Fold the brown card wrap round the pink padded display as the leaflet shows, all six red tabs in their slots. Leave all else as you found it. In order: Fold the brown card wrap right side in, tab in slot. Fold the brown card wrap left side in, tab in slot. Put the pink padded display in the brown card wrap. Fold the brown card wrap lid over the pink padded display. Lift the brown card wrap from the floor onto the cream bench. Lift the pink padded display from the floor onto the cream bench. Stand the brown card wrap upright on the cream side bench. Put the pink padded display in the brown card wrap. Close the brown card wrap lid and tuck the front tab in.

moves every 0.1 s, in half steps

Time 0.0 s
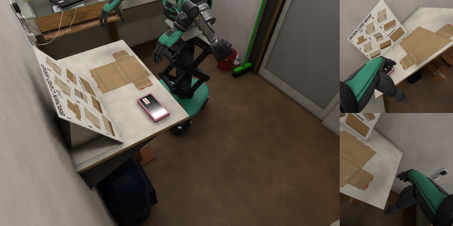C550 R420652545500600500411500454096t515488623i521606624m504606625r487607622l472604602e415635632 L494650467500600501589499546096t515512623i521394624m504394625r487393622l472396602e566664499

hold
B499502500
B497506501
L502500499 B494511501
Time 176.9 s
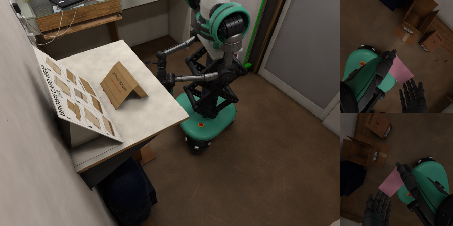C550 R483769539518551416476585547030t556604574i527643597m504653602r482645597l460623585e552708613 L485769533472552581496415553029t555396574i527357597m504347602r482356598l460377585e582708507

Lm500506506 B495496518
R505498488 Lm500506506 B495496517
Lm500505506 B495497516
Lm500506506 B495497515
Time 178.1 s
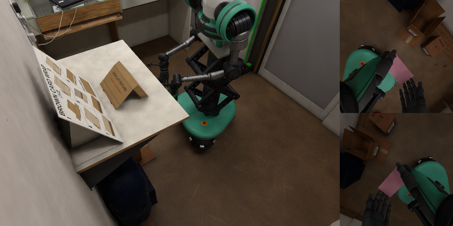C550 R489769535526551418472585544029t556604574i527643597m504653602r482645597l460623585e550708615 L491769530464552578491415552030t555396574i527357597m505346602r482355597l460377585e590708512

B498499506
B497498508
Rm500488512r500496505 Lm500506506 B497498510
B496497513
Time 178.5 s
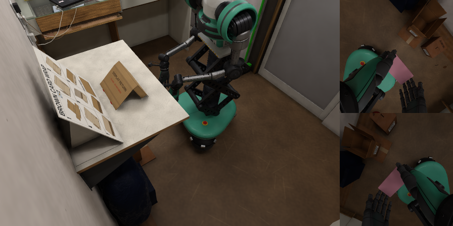C550 R490769535528551419471585544029t556604574i527643597m504653602r482645598l460623585e550708615 L492769529462551577490415552030t555396574i527357597m505346602r482355597l460377585e592708514

B496497515
Rm500489511r500495506 B495497516
B495497516
Rr500496505 Lm500506506 B494496517
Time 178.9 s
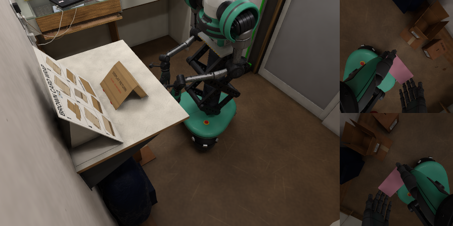C550 R493769533532551420469585543030t556604574i527644597m504653602r482645598l460623585e549708616 L496769527459551575487415551029t555396574i527357597m505347602r482355597l460377585e595708517

Rr500495506 Lr500511511 B494496518
Rr500496505 Lm500506507 B494496518
Rr500495505 B495497517
Rr500496504 B495497516
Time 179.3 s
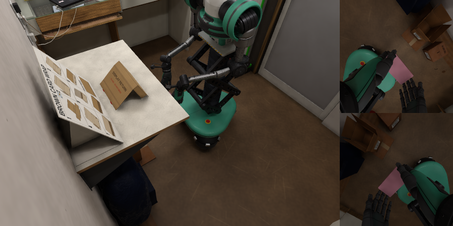C550 R496769531536551422467585541030t556604574i527644597m504653602r482645598l460623585e548708617 L499769525455552573485415551030t555396574i527357597m504347602r482355597l460377585e600708520

Rr500495505 B496497514
Rr500497503 B496497512
Rr500497503 B496498511
Lr501511511 B497498509
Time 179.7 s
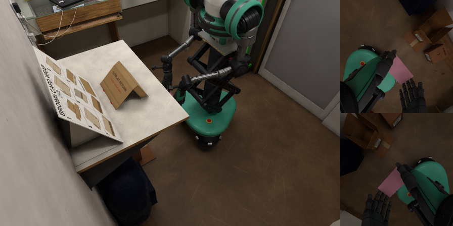C550 R499769530539551423466585540029t556604574i527644597m504653603r482644599l460623585e547708618 L502769524452552571483415550030t555396574i527357597m504346602r482355597l460377585e602708523

Rr500497502 B498499506
Rm500491509r500497502
Rr500497501 Lm499506506
Rr500498500
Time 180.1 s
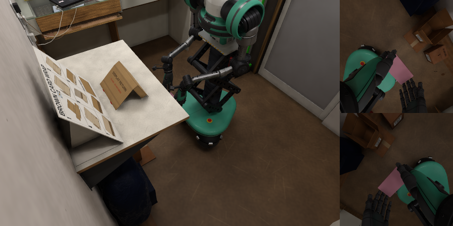C550 R499769529539551424465585539029t556604574i527644597m504653602r482645598l460623585e547708618 L503769524451552571482415550029t555396574i527357597m505347602r483355598l460377585e603708523

Rr500499499
Rr500497501
hold
hold
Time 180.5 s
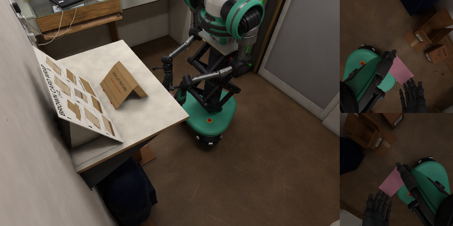C550 R499769529539551424465585539030t556604574i527644597m504655600r482645594l460623585e547708618 L503769524451551571482415549029t555396574i527357597m504347602r482356598l460377585e603708524

R502464492m500488512e486500517 L490464510e507500483
R499430494494500497500r499497504e467500536 L484430513m501505505e512500459
R496412493m500487512e453498544 L483412514506500506500r501510509e510498447
R499414494m500487512r499497505e450496538 L484412513e505496443
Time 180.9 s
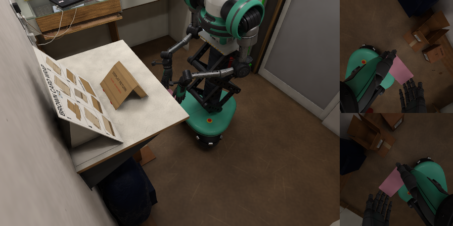C550 R498758530538552423464585539030t556604574i527643597m505654601r482645595l460623585e541707624 L501758525451552570482415550029t555396574i527357597m504348603r482356598l460377585e605708516

R499414494491498496500e465496524 L484412513506500506500r501509509e499494439
R498414492m500487513r500496505e479498507 L484414513r501509509e493496454
R496412493r500496505 L484414513r501509509e486498478
R496412493494500497500m500486513r500496505 L484412513e480502493
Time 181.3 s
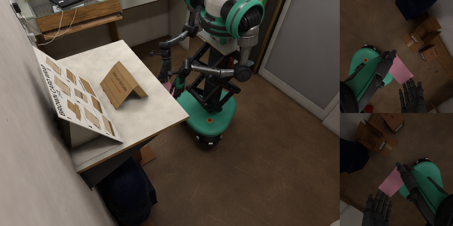C550 R496740530538551423464585538030t556604574i527643597m504654601r482646596l460623585e535707627 L499741525451552570482415550029t555396574i527357597m504347602r482355598l460377585e603707507

R497412495492500498500m500487513r500496506 L484412513507500508500e476502497
R496414493m500487513r500495506 L484412513e473500483
R496412493m500487513e459496492 L483412514e468494470
R495412491e451492493 L483414514506502506500e460494476
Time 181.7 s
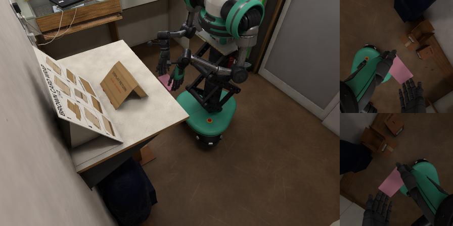C550 R494723530537551423463585538030t556604574i527643597m505654601r482646596l460623585e529707625 L497723525450551570483415550029t555396574i527357597m505347602r483355597l460377585e596706502

R492414493492498498500r501495506e456494483 L478414514m500505506e454494482
R486416492e452492478 L474414514e446488472
R482418492m499486513e433484486 L468416513e438482465
R476418490e420474491 L465418510e437476464
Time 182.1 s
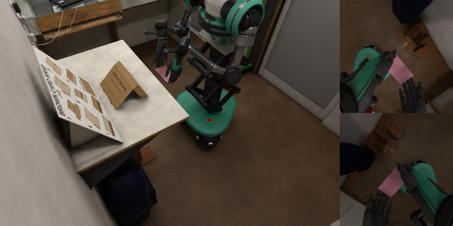C550 R490706531537551422463585538030t556604574i527643597m505654601r482646596l460623585e516704622 L493706526450552569484416551030t555396574i527357597m505346601r483354597l460377585e584703496

R475420491m499486514r500495506e417468495 L463420511508500507500e434474467
R475418491e420460496 L463418511e436466462
R475420491r500494506e423456496 L463418511m499506507r500511511e436456457
R475418491491498496500m499486513r501493507e427448496 L465416510506502506500e438448454
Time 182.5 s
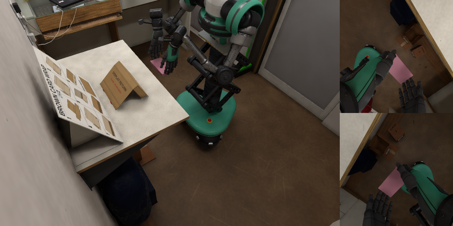C550 R483689531537551422463585538030t556604574i527643597m504654601r482646596l460623585e498695621 L486690526449551569484415551030t555396574i527357597m504345601r483354596l460377585e569695487

R476420490m499485514e431444499 L465418510e442444456
R476418490m500487513e434440500 L463418511m500507508e446438459
R475418491492498498500m500486513e439436501 L463418511r501512512e450434463
R475420491e445432503 L463418511508500507500e454430466
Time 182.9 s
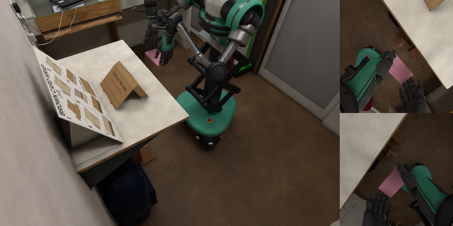C550 R476673531537551423462584538030t556604574i527643597m504654602r482645597l460623585e483682621 L479673526450552569485416552030t555396574i527357597m504345601r482354596l460377585e556681478

R475420491m499486513e450430504 L465418510m501508508e459426467
R474420489e456428503 L463420511e464422472
R465424490r500494507e463428507 L454424511r501513513e465420478
R454434491e469430510 L442434511e467420486
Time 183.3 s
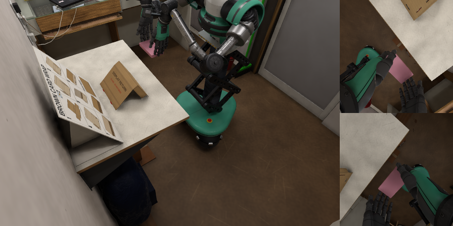C550 R470659531537551423461584538030t556604574i527643597m504654602r482645597l460623585e473665622 L473659526449552569485416552030t555396574i527357597m504346601r482354596l460377585e548663472

R441450491493500492500e474436512 L429448511509502504500e466430500
R431462490e481440511 L417460511e461442517
R424470489493500492500e486444508 L413470511511500503500e462444523
R421476488m500485513r501494507e489448501 L411478512511500503500m501508508e467438523
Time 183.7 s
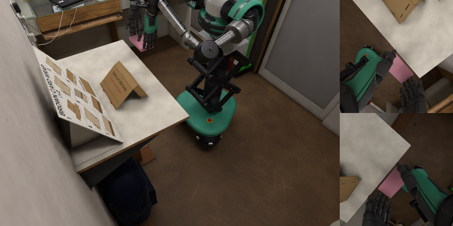C550 R454649531538551423463585538030t556604574i527643597m504654602r482646596l460623585e468651623 L457649526451552570483416551030t555396574i527357597m504346601r482355597l460377585e539648474

R422492483493500495500e492466489 L411492508r501513512e471446527
R428510480494500494500r501494506 L414510501509498504500m501509509e471468534
R436524475m499485514 L424524498509498504500
R447530474493502495500m499484514 L434530500
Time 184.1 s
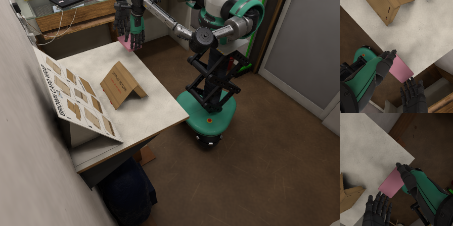C550 R438650530540552424464585539029t556604574i527643597m505653601r482646596l460623585e467645619 L441650524452552570482415550029t555396574i527357597m505347602r482356598l460377585e533638481

R463528477r500492508 L446528502m500508509
R476522481m499484515 L459522504508498507500
R491510484493500495500m499485514 L477510508
Rr501492508 L488502511
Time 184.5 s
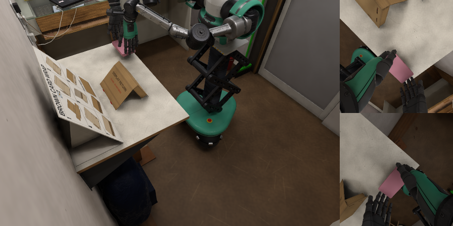C550 R430655528540551424465585539029t556604574i527643597m504653602r482645597l460623585e467646616 L434655522452552570481415550030t555396574i527357597m504346602r482356598l460377585e531637486

R508498486m500485514
L494498515507500505500r501512511
Rm500485514r501492508
hold
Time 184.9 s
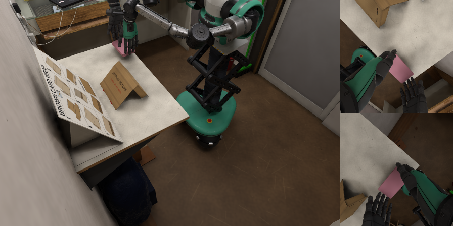C550 R430655528540552424465585540029t556604574i527643597m504653603r482645597l460623585e467646616 L434655522452553570481416550030t555396574i527357597m504346602r482356598l460377585e530637486

Rm499486513 Lr501511511
R507502487r501492509 L492502514
R505506488 L491508512m501509508
R504510486r501492508 L490510510m501509508
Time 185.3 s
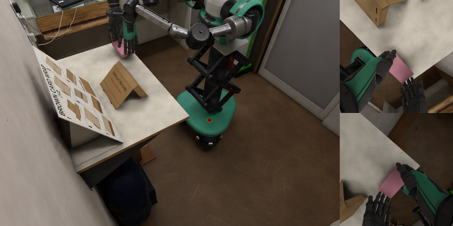C550 R430656528540552424465585540029t556604574i527643597m504653603r482645598l460623585e467646616 L433656522452552570481416550030t555396574i527357597m504346601r482355597l460377585e530637486

R504510486m500487513 L491510509m501509509
R504510486 L491510509m500510510
R505510488 L491510509
R505510488r500493507 L491508509m500509509
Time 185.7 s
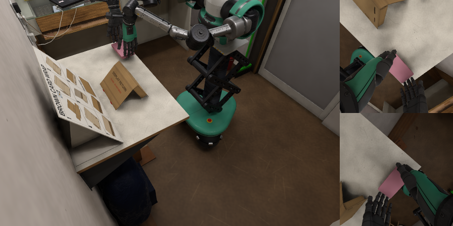C550 R429659528540551424465585539029t556604574i527643597m505652604r483644598l460623585e467647615 L432659521452552570481415550029t555396574i527357597m505347602r483356598l460377585e530638486

R506508490m499486512 L492508511m500509509
R508508489 L495508512m500509509
R508506489m499488511r500494507 L496508514
R508504489m499489510 L495506512r501510510
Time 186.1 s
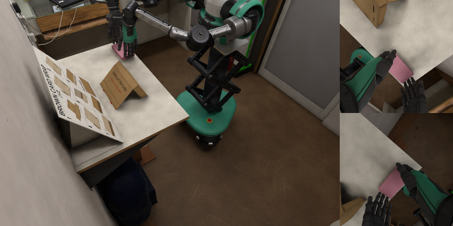C550 R428660528540551424465585539029t556604574i527643597m504652603r482644598l460623585e467648616 L432661521452552570481415550029t555396574i527357597m504347602r482356598l460377585e531639486

R509504491 L493504513
R509504491m499489510r501494506 L493504513m500509509r501510509
R509506491 L495504512
R500500500500500500500m499490510 L500498500500500500500
